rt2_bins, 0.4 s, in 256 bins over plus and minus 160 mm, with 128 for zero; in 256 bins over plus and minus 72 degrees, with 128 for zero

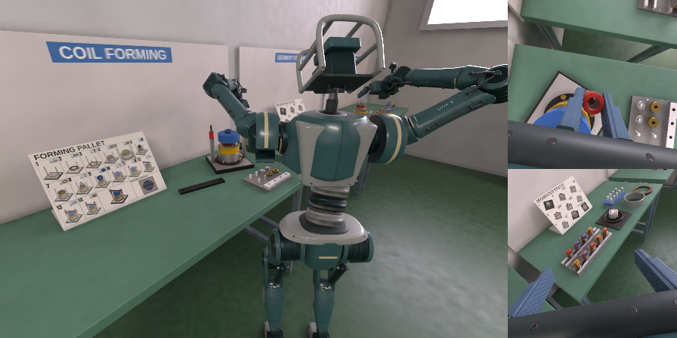R 403 -321 444, 89 0 -47, 1 -100 0, 110. L 615 295 272, 30 -31 -90, -72 -69 0, 24. Base. Camera -742 275 599, 90 -3 -43, -2 -100 2

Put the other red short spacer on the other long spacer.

0 128 128 128 128 128 128 0 128 128 89 128 128 128 255 128 128 128
